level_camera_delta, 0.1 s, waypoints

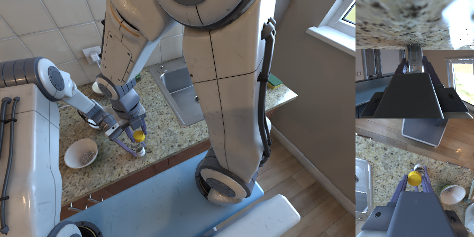R -138 479 274, 0 100 0, -80 0 -60, 38. L -158 584 268, 75 44 -50, 55 0 83, 41. Camera 627, 0 81 59, 100 0 0

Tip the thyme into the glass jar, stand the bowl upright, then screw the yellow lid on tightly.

R498502472500497500490 L500500500500500500490
